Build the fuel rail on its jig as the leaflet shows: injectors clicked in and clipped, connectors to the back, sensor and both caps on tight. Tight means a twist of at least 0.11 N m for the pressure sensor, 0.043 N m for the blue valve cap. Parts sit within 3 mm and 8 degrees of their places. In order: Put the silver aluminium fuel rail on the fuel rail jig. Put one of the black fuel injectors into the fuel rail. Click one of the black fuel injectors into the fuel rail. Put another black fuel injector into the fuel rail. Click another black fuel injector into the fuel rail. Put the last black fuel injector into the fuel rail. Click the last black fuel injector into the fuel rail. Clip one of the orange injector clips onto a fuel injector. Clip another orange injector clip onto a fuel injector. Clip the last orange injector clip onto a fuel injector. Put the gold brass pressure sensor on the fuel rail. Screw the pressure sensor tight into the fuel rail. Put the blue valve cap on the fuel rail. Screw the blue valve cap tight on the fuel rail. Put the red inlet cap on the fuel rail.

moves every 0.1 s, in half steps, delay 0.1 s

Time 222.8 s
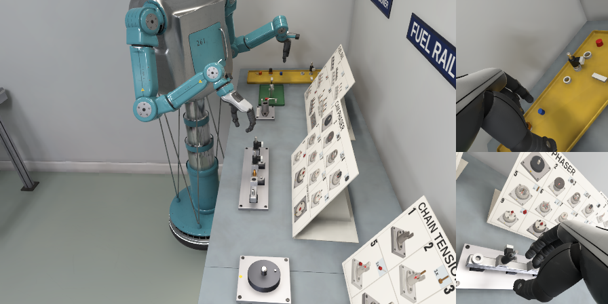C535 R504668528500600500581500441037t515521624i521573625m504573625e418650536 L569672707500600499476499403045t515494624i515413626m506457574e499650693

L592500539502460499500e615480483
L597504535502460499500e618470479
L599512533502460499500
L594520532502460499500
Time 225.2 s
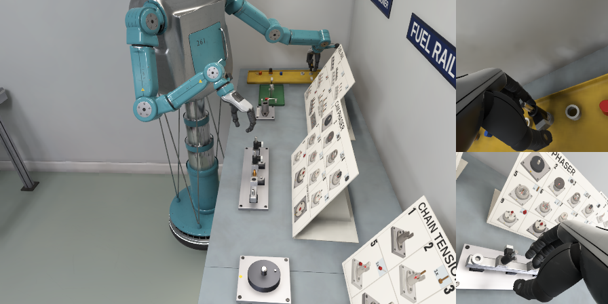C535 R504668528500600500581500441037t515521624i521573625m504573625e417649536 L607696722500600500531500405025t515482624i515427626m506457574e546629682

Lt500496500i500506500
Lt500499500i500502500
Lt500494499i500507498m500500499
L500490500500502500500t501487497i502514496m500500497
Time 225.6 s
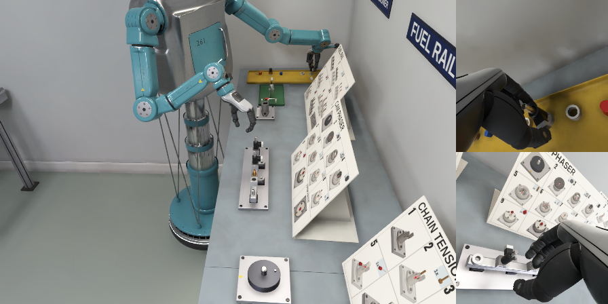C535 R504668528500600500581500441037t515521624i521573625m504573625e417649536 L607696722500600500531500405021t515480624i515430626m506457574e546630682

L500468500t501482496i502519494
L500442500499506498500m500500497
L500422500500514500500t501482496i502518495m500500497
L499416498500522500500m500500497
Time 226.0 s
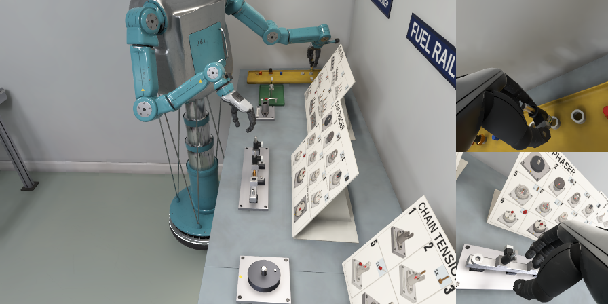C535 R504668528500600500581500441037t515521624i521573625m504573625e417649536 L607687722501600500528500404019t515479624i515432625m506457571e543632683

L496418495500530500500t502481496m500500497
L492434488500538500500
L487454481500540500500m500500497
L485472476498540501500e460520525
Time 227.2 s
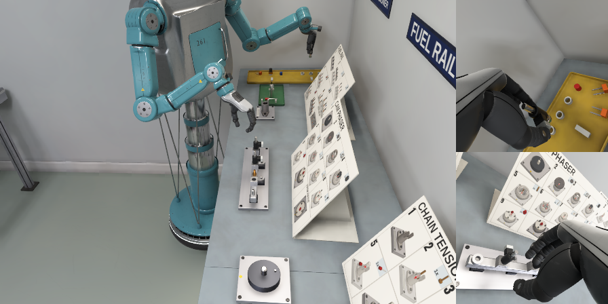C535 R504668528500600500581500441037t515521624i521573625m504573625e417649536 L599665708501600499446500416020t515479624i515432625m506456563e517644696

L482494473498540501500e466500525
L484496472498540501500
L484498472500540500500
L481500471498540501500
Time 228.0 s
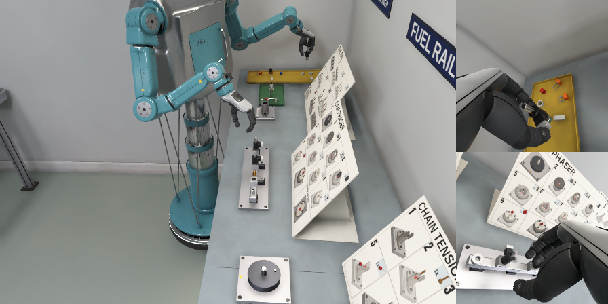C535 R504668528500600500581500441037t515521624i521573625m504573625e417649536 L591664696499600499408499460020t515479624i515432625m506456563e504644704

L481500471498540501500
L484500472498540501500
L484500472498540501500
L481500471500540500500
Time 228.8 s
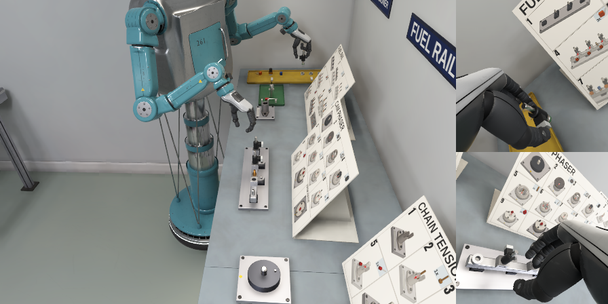C535 R504668528500600500581500441037t515521624i521573625m504573625e417649536 L583664683498600499402499517020t515479624i515432625m506456563e496639712

L481500471498540501500t501482496m500499500
L481500471500540500500
L481500471501540502500
L483500470499540503500
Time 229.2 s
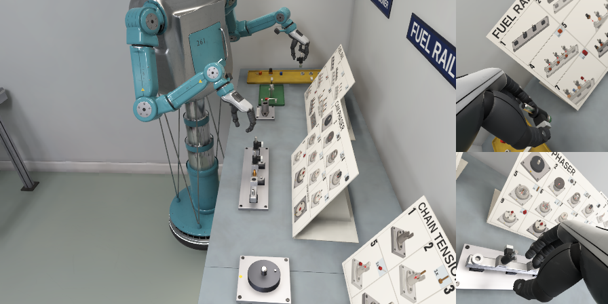C535 R504668528500600500581500441037t515521624i521573625m504573625e417649536 L579664677498600500411498545020t515479624i515432625m506455563e496636716

L483500470498540501500
L481500471500540500500
L481500471500540500500
L483500470498540501500
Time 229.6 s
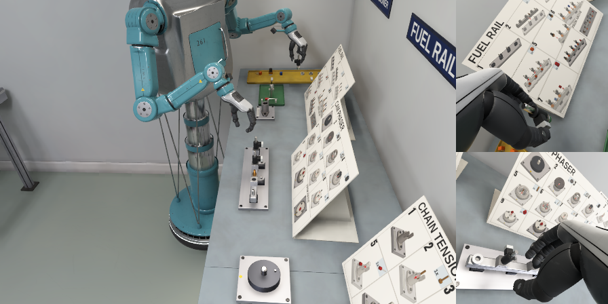C535 R504668528500600500581500441037t515521624i521573625m504573625e417649536 L576664671497600500427498569020t515479624i515432625m506455563e499633719

L481500471499540503500
L482500473501540502500
L481500471500540500500
L483500470500540500500
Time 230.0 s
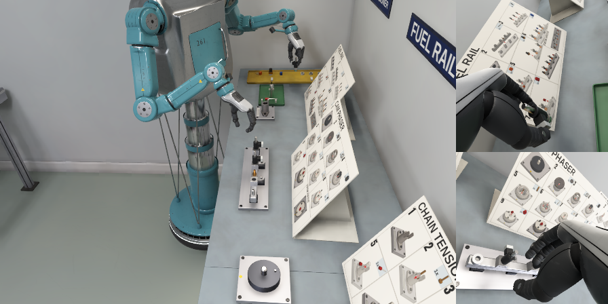C535 R504668528500600500581500441037t515521624i521573625m504573625e417649536 L572664665497600501450497587020t515479624i515432625m506455563e503630721

L483498470500540500500
L481498471501540502500
L481500471499540503500
L481500471498540501500
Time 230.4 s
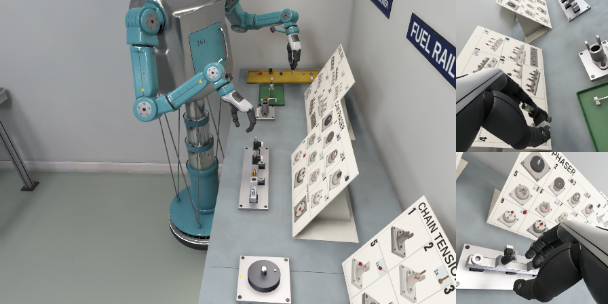C535 R504668528500600500581500441037t515521624i521573625m504573625e417649536 L568664659497600502478497597020t515479624i515432625m506455563e509627721

L481500471500540500500
L481500471500540500500
L483500470501540502500
L481500471501540502500
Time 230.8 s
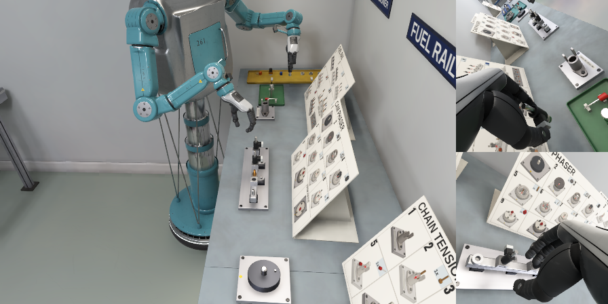C535 R504668528500600500581500441037t515521624i521573625m504573625e418649536 L564664652498600503507497600020t515479624i515432625m506455563e517625720

L481500471500540500500
L481500471500540500500
L481500471500540500500
L479498471500540500500
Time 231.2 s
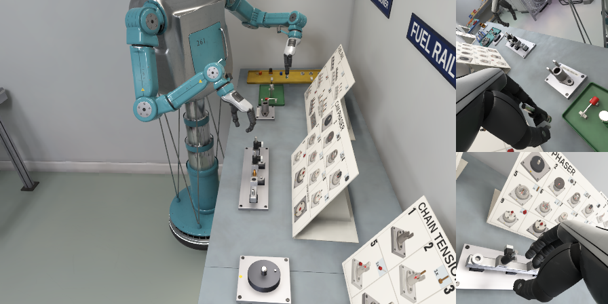C535 R504668528500600500581500441037t515521624i521573625m504573625e418649536 L560664646499600504535496593020t515479624i515432625m506455563e525623717

L480498473500540500500
L478500474501540502500
L476500475501540502500
L475500473500540500500
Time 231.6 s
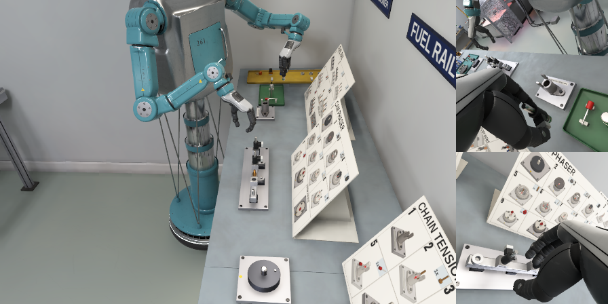C535 R504668528500600500581500441037t515521624i521573625m504573625e418649536 L556664641500600505561496579020t515479624i515432625m506455563e532623712

L475500473498540501500
L476500475500540500500
L476500475500540500500
L476500475500538500500
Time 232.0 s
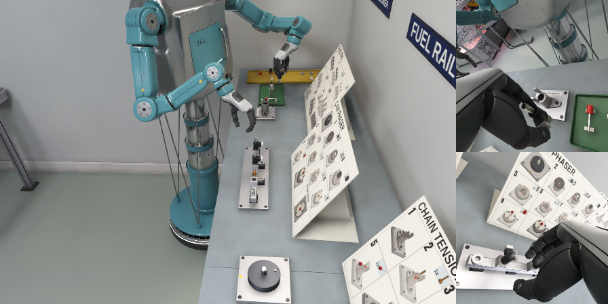C535 R504668528500600500581500441037t515521624i521573625m504573625e418649536 L551664635501600505581496558020t515479624i515432625m506455563e537626704

L479498478501534502500e524502466
L484498485501528502500e523496475
L490500491500518500500e514496485
L496500495500508500500
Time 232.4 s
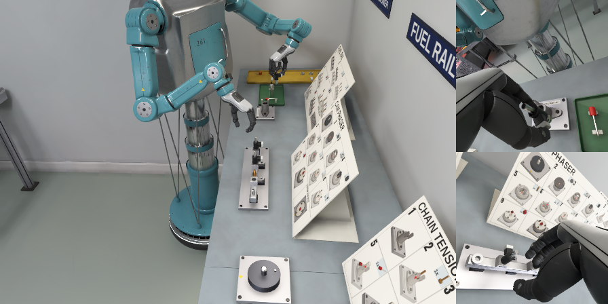C535 R504668528500600500581500441037t515521624i521573625m504573625e418650536 L547664632502600505591496540020t515479624i515432625m506455563e541626698

L499500498
hold
hold
B501498498
B505493494
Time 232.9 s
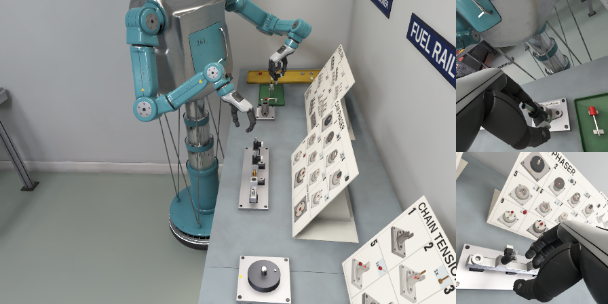C535 R504668528500600500581500441037t515521624i521573625m504573625e417649536 L547664631502600505592496540020t515479624i515432625m506455563e541626697

B510485488
B516477481
B521470475
L499500496 B525463469
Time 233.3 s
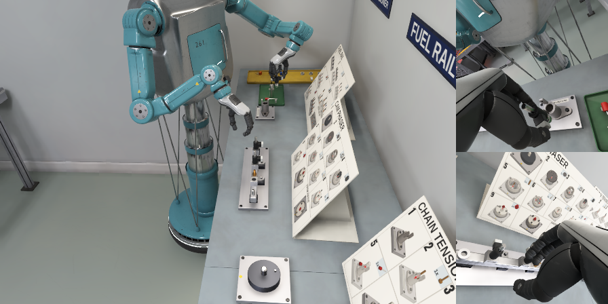C535 R500667519500600500579500438037t515521624i521573625m504573625e414649530 L547664621502600505593496537020t515479624i515432625m506455563e543626688

B528457465
B531452461
B533449457
B535446455
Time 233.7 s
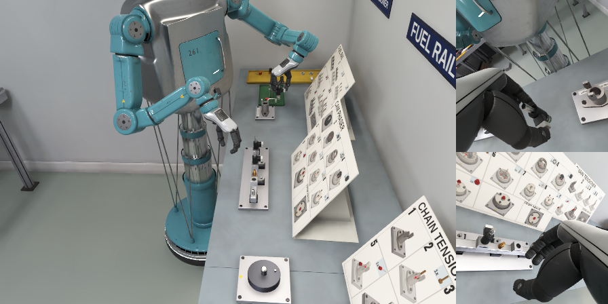C535 R486667488500600500571500429037t515521624i521573625m504573625e400649507 L544664584503600505597496525020t515479624i515432625m506455563e549626645

B537443453
B537442453
B536443453
B536445454
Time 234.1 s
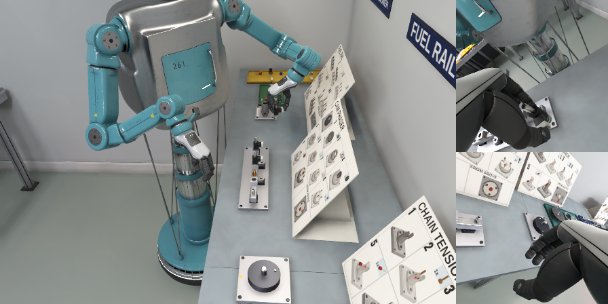C535 R463668454500600500560500420037t515521624i521573625m504573625e381649486 L536665540503600504599496511020t515479624i515432625m506455563e549626600

Lt500481495 B534448456
B532451459
B529456463
B526461468
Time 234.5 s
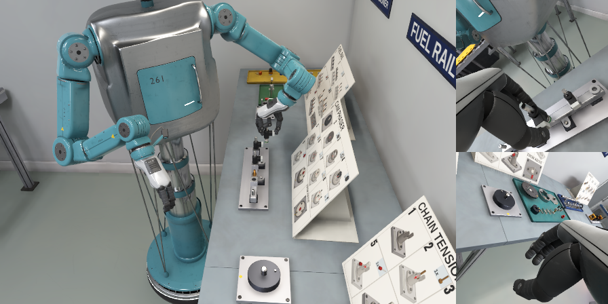C535 R439668426501600500549500413037t515521624i521573625m504573625e362649469 L522665503504600504600496498020t513478624i515432625m506455563e544626562

B521468473
B517475479
Lt503482496 B512482485
B507490492
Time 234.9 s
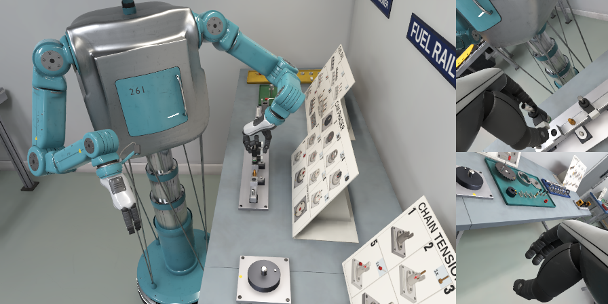C535 R424668413501600500542500409037t515521624i521573625m504573625e353649463 L512664483504600504599496490020t513478624i515432625m506455563e539626544

hold
hold
L508540504 B500500500
L511576500
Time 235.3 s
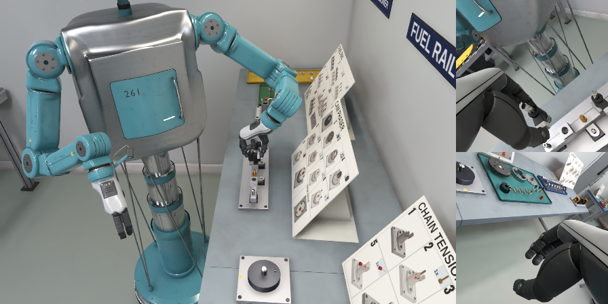C535 R422667411500600500541500409037t515521624i521573625m504573625e351649461 L511665480504600503599496489020t514478624i515432625m506455563e538627540

L508572499
L506544500
L505522502
hold
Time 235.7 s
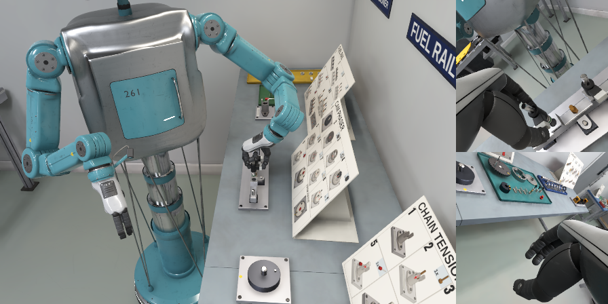C535 R421668410500600500541500409037t515521624i521573625m504573625e351649461 L512677479504600504599497489020t514478624i515432625m506455563e536629541

hold
hold
L500498500500498500500
hold
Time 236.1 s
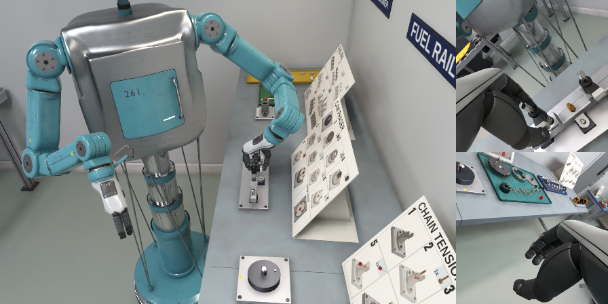C535 R421668410500600500541500409037t515521624i521573625m504573625e351649461 L513678479504600504599496489020t514478624i515432625m506455563e536629541

hold
L499504498500498500500
L499508498501494502500
L497510499501492502500
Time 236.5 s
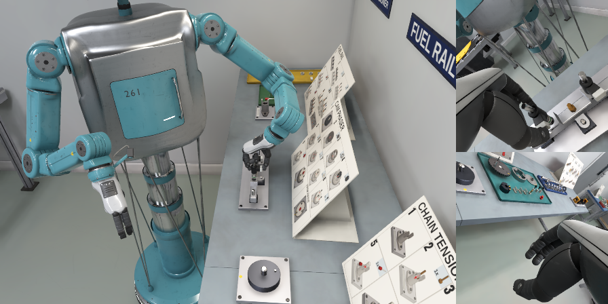C535 R421668410500600500541500409037t515521624i521573625m504573625e351649461 L513678479504600504599496490020t514478624i515432625m506455563e535629541

L497510499
L500512500
L500512500
L500508500
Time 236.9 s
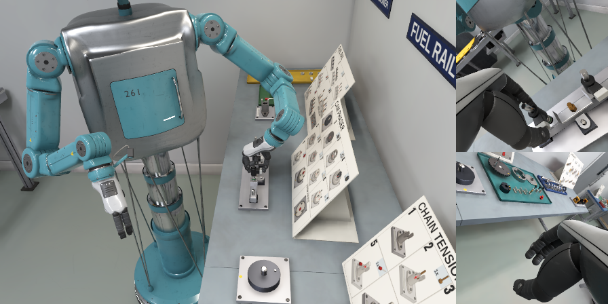C535 R421668410500600500541500409037t515521624i521573625m504573625e351649461 L512681479503600504600497494020t514478624i515432625m506455563e535630542

hold
hold
hold
L500510500
L500518500
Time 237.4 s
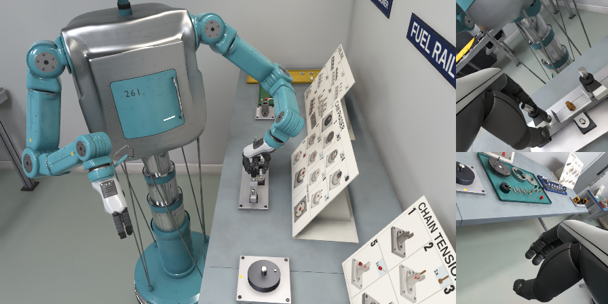C535 R421668410500600500541500409037t515521624i521573625m504573625e351649461 L512682479503600504600497494020t514478624i515432625m506455563e534630542

L500518500
L500510500500498500500t503481495
L500504500
hold
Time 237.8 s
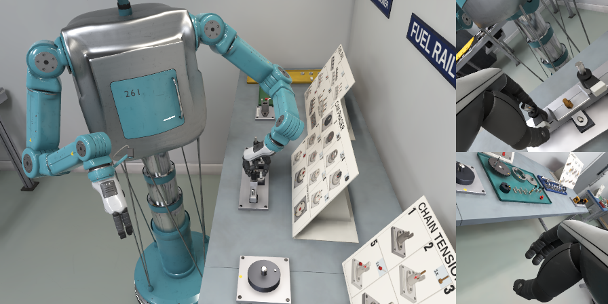C535 R421668410500600500541500409037t515521624i521573625m504573625e351649461 L512685479503600504600497494020t514478624i515432625m506455563e534631542

hold
Lt501491498i501509498
Lt499500500i500501500
Lt500501500i500499500
Lt500501500i500498500
Lt500501500i500498500
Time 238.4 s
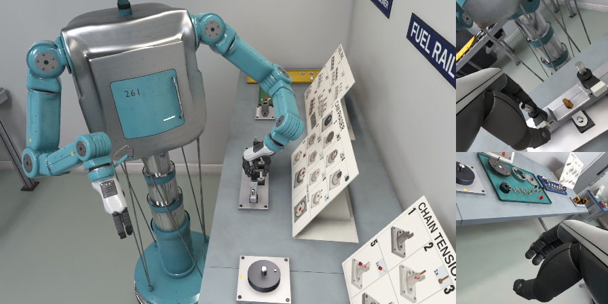C535 R421668410500600500541500409037t515521624i521573625m504573625e351649461 L512685479503600504600497495023t515480624i515430625m506455563e534631542

Lt500502500i500497500
Lt500507500i500492500m500501504
Lt500506500m500502507
Lt501503500m500502507
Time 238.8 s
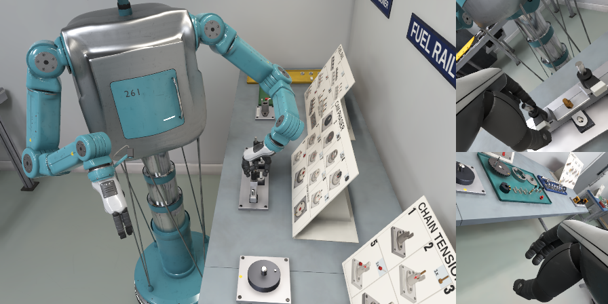C535 R421668410500600500541500409037t515521624i521573625m504573625e351649461 L512685479503600504600497495029t514484624i514425626m506455565e534631542

Lt501499500m500501507
L500488500i501500500m500500505
L500464500
L498448501
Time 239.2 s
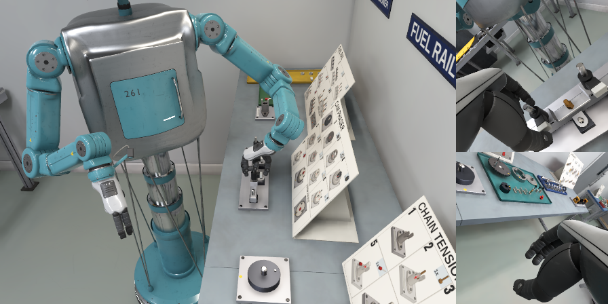C535 R421668410500600500541500409037t515521624i521573625m504573625e351649461 L512682479503600504600497495030t515485624i515422626m506457573e535630542

L492442501m500500501
L473454503497500503500
L448476508494500506500
L446498509492500507500
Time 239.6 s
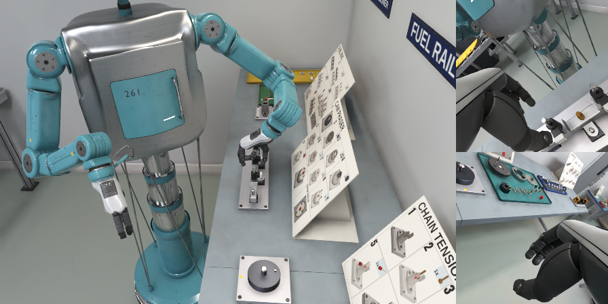C535 R421668410500600500541500409037t515521624i521573625m504573625e351649461 L507673480501600502600499495030t515484624i515422626m506457574e536629544

L470512504
L492518501
L499520498
L500518500
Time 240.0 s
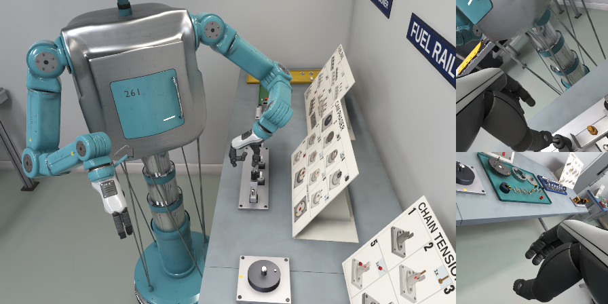C535 R421667410500600500541500409037t515521624i521573625m504573625e351649461 L503675480500600499600500495030t515485624i515422626m506457574e534630545

L501522502
L501524502
Lt499500501
hold
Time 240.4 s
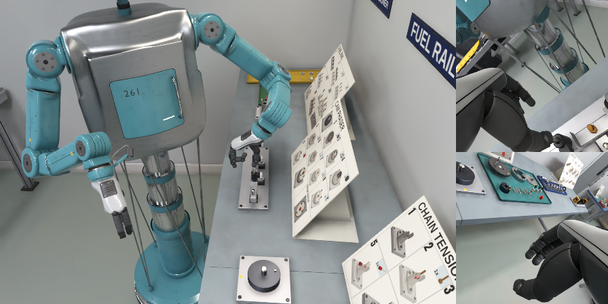C535 R421667411501600500541500409037t515521624i521573625m504573625e351649461 L503675480502600499600498495031t516485624i515422626m506457574e534630545

hold
L503502501502496506500t499498501i500502500
L506484498502490506500t499494500i500506499m500500498
L508478493499482504500t500499500i500501500m500499500
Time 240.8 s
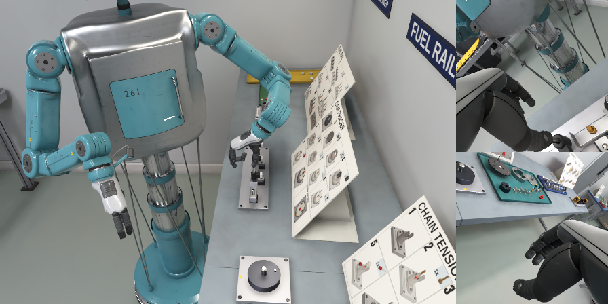C535 R421668410500600500541500409037t515521624i521573625m504573625e351650461 L503674480501600499600499498028t515483624i515424625m506457574e535630545

L507482491497474503500t500501500i500499500m500500501
L507490491497466503500m500500501
L509496490496462501500e492500531
L511500488496462499500
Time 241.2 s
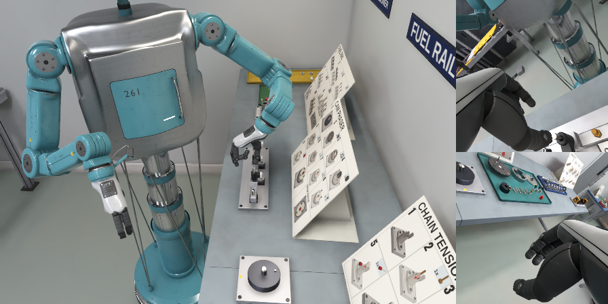C535 R421667410501600500541500409037t515521624i521573625m504573625e351649461 L505672478501600498598500521029t515484624i515423625m506457574e535628550

L509500488496462499500
L509500488497462499500
L509498488497462499500
L511500488497462499500
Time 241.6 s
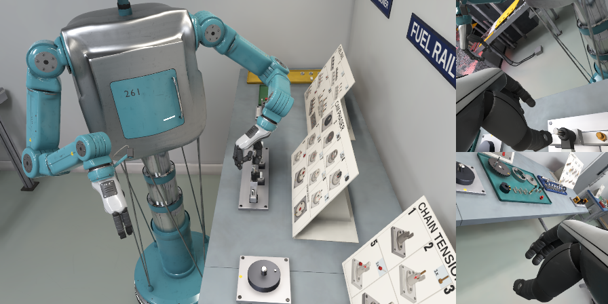C535 R421668410501600500541500409037t515521624i521573625m504573625e351649461 L507672475502600496588500547029t515484624i515423625m506457574e533629556

L511500490497462499500
L509500488496462499500
L509500488495462498500
L509500488497462497500
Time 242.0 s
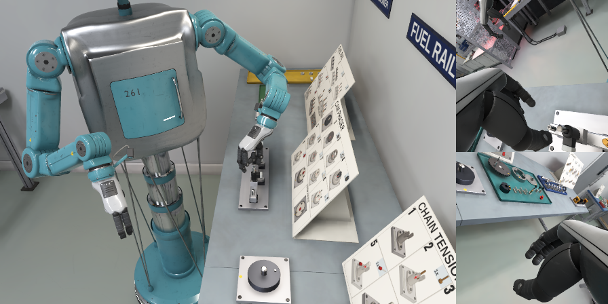C535 R421668410500600500541500409037t515521624i521573625m504573625e351649461 L509672473504600494572501569029t515484624i515423625m506457574e530629561

L509500488499462496500
L509500488499462498500e474522509
L509500488497462497500
L507500489497466497500
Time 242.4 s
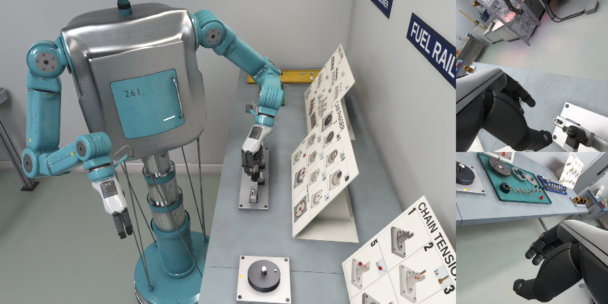C535 R421668410500600500541500409037t515521624i521573625m504573625e351649461 L511672470508600495550500586029t515484624i515423625m506457574e525633563

L507500491499472498500
L504500494499482498500
L503500497499490498500
L501500497500494500500
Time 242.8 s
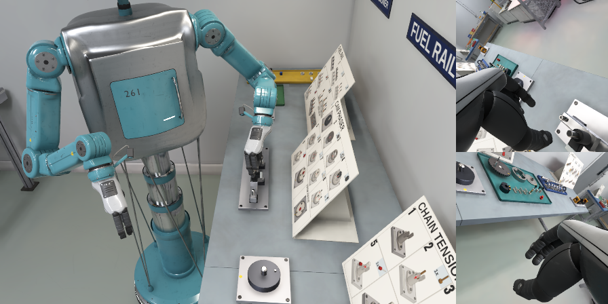C535 R421668410500600500541500409037t515521624i521573625m504573625e351649461 L512671469510599495537501593029t515484624i515423625m506457574e522636563

L500500500500498500500
L500502500
hold
hold
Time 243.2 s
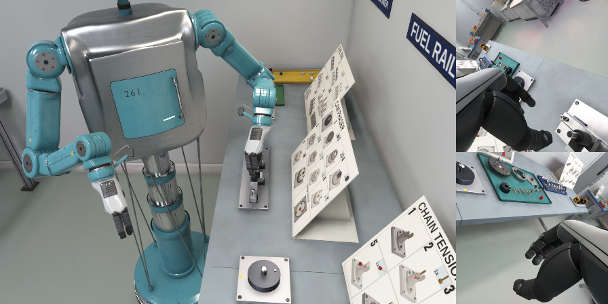C535 R421668410500600500541500409037t515521624i521573625m504573625e351649461 L512672469510599495536501593029t515484624i515423625m506457574e521636563

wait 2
B498504505
B494511513
B489520523
B484528533
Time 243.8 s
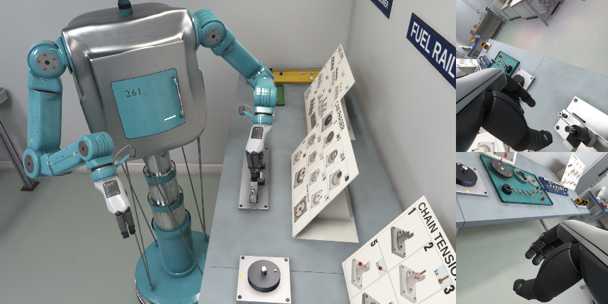C535 R424668412501600500543500409037t515521624i521573625m504573625e353649461 L514672472510599496535500594029t515484624i515423625m506457574e522636566

B480535542
B476541549
B473546555
B470551560
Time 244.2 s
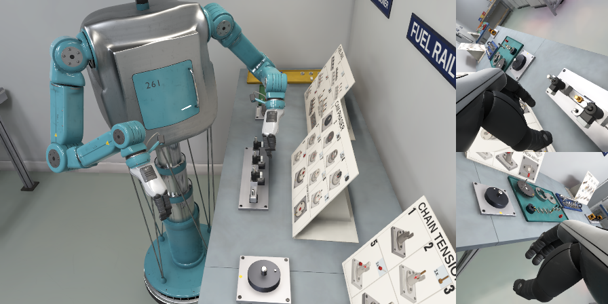C535 R451668430500600500555500417037t515521624i521573625m504573625e376649470 L531672502510599497521501598029t515484624i515423625m506457574e525636602

B468554565
B466556569
B464558571
B464558571
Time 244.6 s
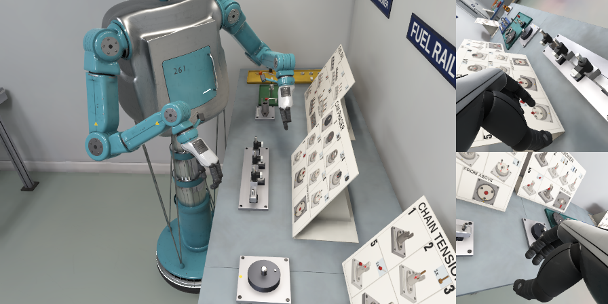C535 R484668462500600500571500429037t515521624i521573625m504573625e403649487 L547672549510599499501501600029t515484624i515423625m506457574e521636646

B465557569
B467556567
B468553564
B471549559
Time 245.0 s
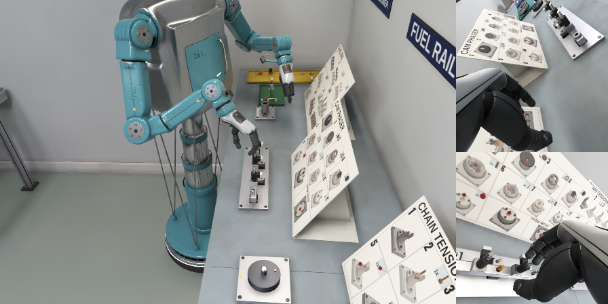C535 R507668497500600500583500444037t515521624i521573625m504573625e420649503 L553672594510599501482501598029t515484624i515423625m506457574e512636679

B474544553
B478538546
B482531538
B486525530
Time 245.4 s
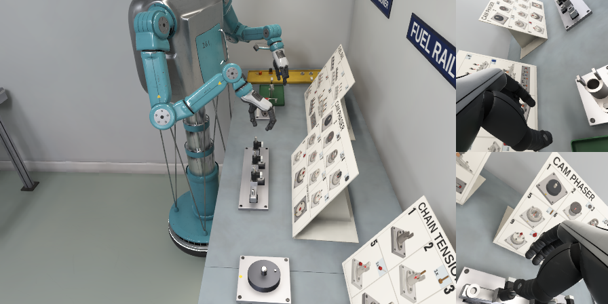C535 R523667534500600500591500459037t515521624i521573625m504573625e438649526 L551672638510599503465501594029t515484624i515423625m506457574e494636717

B490517521
B495509511
hold
hold
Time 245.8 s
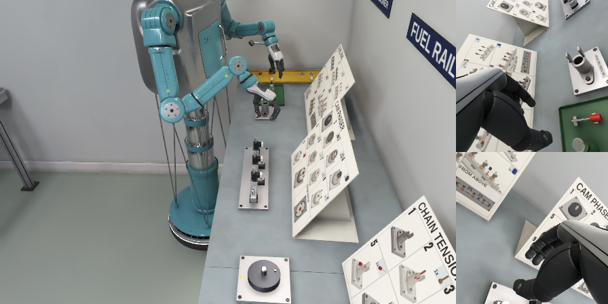C535 R526667546500600500593500464037t515521624i521573625m504573625e441649531 L549672651510599503460501591029t515484624i515423625m506457574e489636724

hold
hold
hold
L531500523500484500500
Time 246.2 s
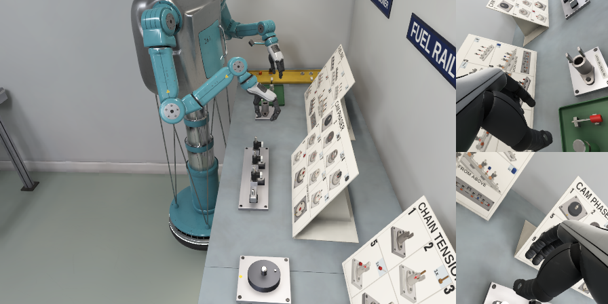C535 R526667545500600500593500464037t515521624i521573625m504573625e441649531 L549672650510599504460501592029t515484624i515423625m506457574e489636724

L562500544501468497500
L577500555501462497500
L580500559503460497500
L582500558503460497500
